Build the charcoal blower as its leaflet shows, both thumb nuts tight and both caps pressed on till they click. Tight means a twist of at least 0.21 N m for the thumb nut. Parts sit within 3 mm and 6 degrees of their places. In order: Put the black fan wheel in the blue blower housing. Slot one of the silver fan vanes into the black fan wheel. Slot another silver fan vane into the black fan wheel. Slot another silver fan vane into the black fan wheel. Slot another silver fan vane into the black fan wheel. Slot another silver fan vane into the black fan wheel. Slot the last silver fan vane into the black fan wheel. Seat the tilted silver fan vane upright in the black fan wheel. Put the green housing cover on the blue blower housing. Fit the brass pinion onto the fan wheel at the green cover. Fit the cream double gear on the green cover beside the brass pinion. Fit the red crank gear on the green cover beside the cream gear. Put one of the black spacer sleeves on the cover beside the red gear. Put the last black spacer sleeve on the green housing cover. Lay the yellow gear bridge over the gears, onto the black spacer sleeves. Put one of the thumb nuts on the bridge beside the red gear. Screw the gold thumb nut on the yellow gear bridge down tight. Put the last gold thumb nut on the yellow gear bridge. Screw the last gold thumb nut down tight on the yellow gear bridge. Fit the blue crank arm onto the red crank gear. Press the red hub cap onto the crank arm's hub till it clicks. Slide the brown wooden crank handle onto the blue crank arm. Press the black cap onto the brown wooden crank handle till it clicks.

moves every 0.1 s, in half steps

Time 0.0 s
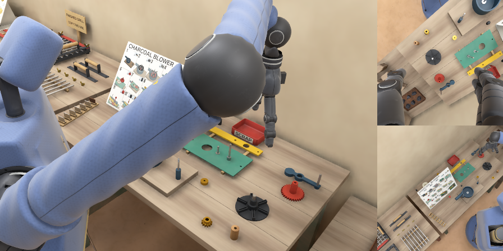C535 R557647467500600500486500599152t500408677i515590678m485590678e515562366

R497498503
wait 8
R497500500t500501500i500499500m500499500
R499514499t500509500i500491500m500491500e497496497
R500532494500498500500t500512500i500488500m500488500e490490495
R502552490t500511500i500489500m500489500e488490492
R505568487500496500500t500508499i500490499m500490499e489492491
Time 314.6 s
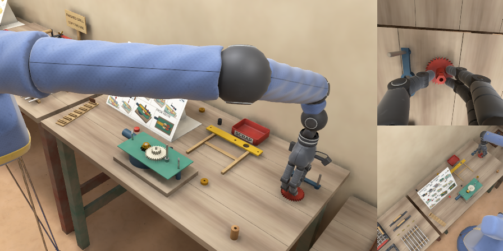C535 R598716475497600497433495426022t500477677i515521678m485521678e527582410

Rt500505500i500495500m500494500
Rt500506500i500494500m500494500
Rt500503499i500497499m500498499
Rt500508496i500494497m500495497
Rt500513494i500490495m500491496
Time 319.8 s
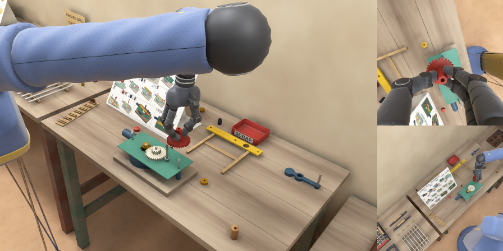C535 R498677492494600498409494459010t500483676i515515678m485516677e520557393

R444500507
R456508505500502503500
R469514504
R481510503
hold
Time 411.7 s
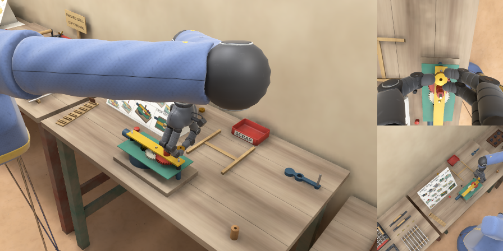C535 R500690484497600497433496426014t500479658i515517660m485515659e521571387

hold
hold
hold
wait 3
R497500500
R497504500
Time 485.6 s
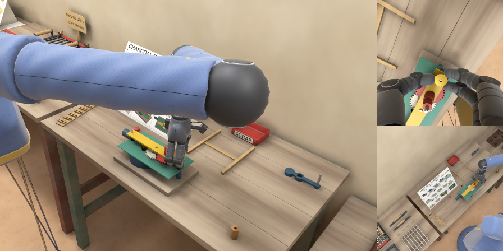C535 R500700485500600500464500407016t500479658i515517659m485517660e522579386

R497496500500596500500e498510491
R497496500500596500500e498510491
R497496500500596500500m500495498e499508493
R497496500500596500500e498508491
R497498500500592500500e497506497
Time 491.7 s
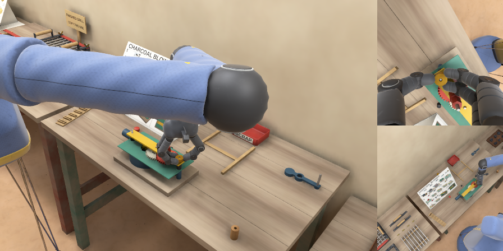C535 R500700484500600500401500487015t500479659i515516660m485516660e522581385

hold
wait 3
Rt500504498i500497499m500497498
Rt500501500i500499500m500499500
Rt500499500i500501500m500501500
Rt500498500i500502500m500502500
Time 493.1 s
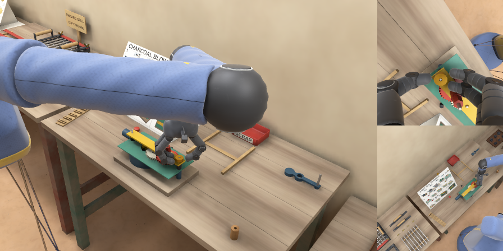C535 R500700484500600500401500489035t500470659i515528660m485528661e522581385

hold
hold
R497498500500490500500
R497498500500454500500
R496496501500422500500
R497496503500408500500e499496499
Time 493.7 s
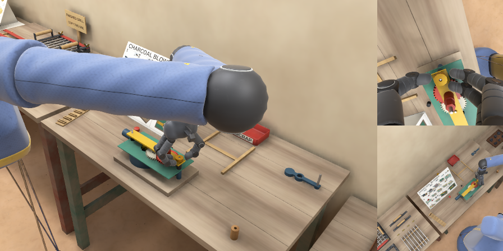C535 R500700484500600500408500460035t500470659i515528660m485528661e522582385

R497496503500406500500e500492500
R497496500500404500500e499496496
R497496500501404499500e497496494
R496500498500404500500e497500497
R496496501500406500500e499498499
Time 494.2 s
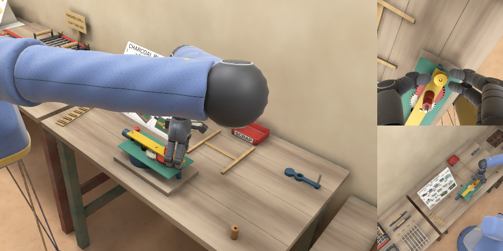C535 R500700485500600500481500402035t500470659i515528660m485528661e522579386

R496498501500406500500e499500499
R496496501500416500500e500498497
R497498500500452500500
R497496500501484499500
hold
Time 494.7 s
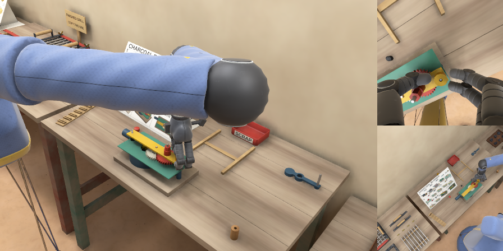C535 R500700485500600500528500404035t500470659i515528660m485528661e522579386

hold
Rt500507500i500495500m500494500
hold
Ri500495500
Rt500503500i500495500m500494500
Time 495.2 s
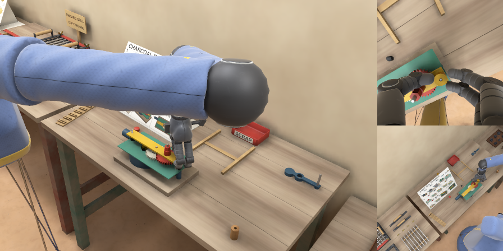C535 R500700485500600500528500404024t500477659i515523660m485523661e522579386

R497498500t500497500i500495500m500494500
Ri500495500m500494500
Ri500495500m500499500
Ri500495499m500500499
Ri500498499
Rt500504499m500497499
Rt500506497i500497498m500495498
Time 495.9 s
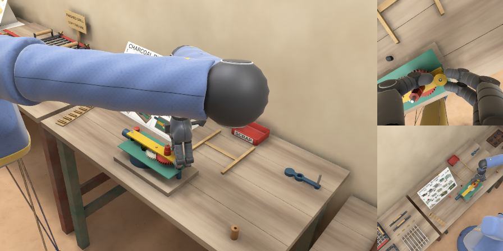C535 R500700484500600500528500404021t500474659i515517660m485519660e522579386

Rt500508497i500495498m500493498
hold
Ri500494498m500494498
R496496501500512500500t500505498
R497496503500546500500m500494498
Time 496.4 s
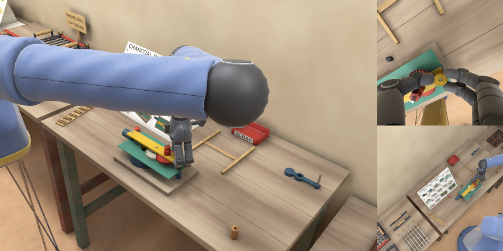C535 R500700484500600500525500403016t500478658i515516660m485516660e522579386

R499496501500578500500e497504494
R499496501500594500500e497504497
R499496501500598500500e499506496
R499496501500598500500e499508493
R499496501500596500500e499508496
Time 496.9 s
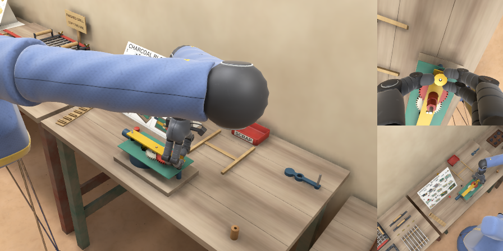C535 R500700484500600500448500415016t500478658i515516660m485516660e522580386

R497496500500596500500e497508494
R497496500500594500500e497506494
R497496500500594500500e498508491
R497496500499584499500e500508492
R497496500499550499500e500506494
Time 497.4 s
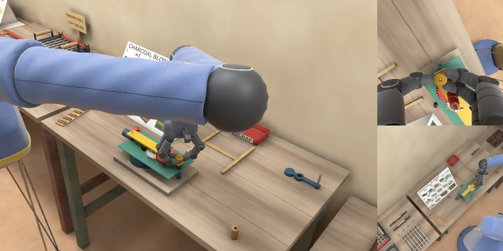C535 R500700484500600500402500482015t500478658i515516660m485516660e522581385

Re499506496
hold
Rt500503499i500497498m500496498
hold
Rm500497498
Rt500502499i500498499m500498499
Rt500500499i500501500m500501500
Rt500498500i500502500m500502500
Rt500497500i500503500m500503500
Rt500496500i500504500m500504500
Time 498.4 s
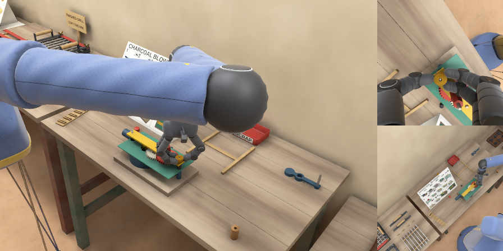C535 R500700484500600500401500489020t500476659i515518660m485518660e522582385

Rt500492501i500511500m500512500
Rt500496500i500509500
Rm500507500
R499498501
hold
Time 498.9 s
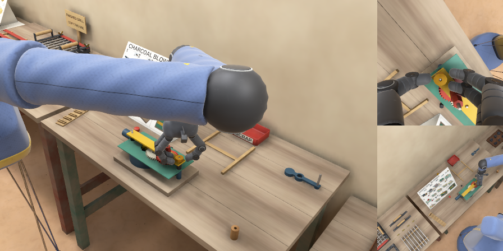C535 R500700484500600500401500489035t500470658i515528660m485528661e522582385

hold
hold
R497496500500472500500
R497496500500434500500e499496493
R496498501500412500500e499496496
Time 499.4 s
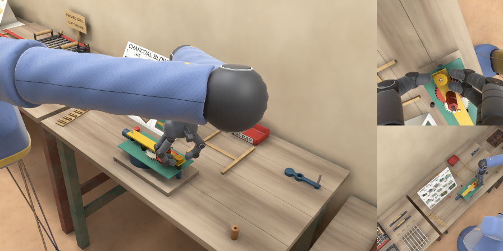C535 R501700484500600500409500460035t500470659i515528660m485528661e522581385

R496498501500406500500e499496496
R494498500500406500500e497500497
R497494500500406500500e499496496
R496498501500404500500e499498499
R497496503500406500500e500496494
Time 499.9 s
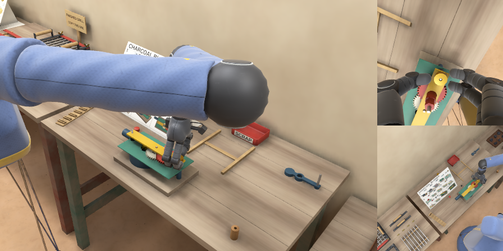C535 R500700485500600500472500404035t500470659i515528660m485528660e522579386

R496498501500404500500e499500496
R497496500500406500500e499498493
R496498498500432500500e497502494
hold
R497498500500494500500
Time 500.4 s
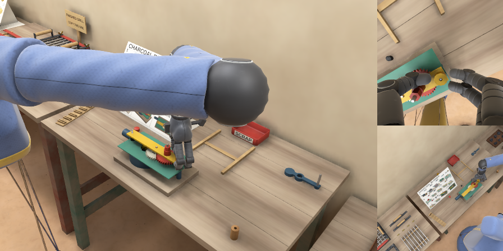C535 R500700484500600500528500404035t500470659i515528660m485528660e522579386

hold
hold
Rt500503500i500498500m500498500
Rt500506500i500494500m500495500
Rm500495500
Ri500494500m500495500
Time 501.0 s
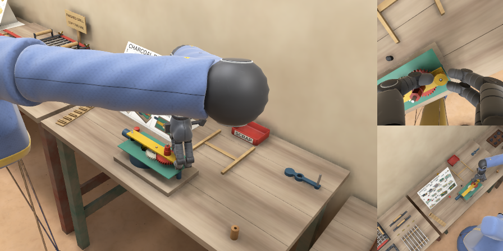C535 R500700485500600500528500404027t500475658i515524661m485525660e522579386

Rt500502500i500494500m500495500
Rt500502500i500494500m500495500
Rt500503500i500494500m500495500
Rt500498500i500499500m500495500
Rt500500499i500498499m500499499
Rt500502498i500497498m500498498
Rt500506497i500495497m500497497
